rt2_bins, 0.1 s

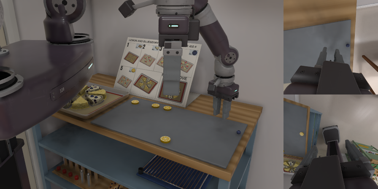R 349 -34 325, 0 0 -100, 0 -100 0, 94. L 542 350 70, 5 7 -100, 70 -71 -1, 28. Base. Camera 342 -503 480, -10 92 -37, 99 11 -1

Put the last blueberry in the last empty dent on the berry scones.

0 128 128 128 128 128 128 0 142 120 127 128 127 123 180 128 128 128
